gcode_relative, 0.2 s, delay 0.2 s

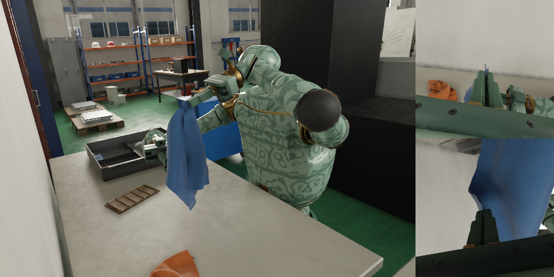R 569 26 243, 17 98 0, -98 17 -1, 2. L 498 85 423, 93 -11 -35, -12 -99 0, 3. Base. Camera 849 753 570, -48 -82 -32, -85 52 -7

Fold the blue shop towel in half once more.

T1 G91 G1 X-3.4 Y-9.4 Z5.0 A-3.4 B0.3 C0.4 S0.0
T2 G91 G1 X0.4 Y5.8 Z-5.4 A-3.0 B3.4 C0.4 S3.0
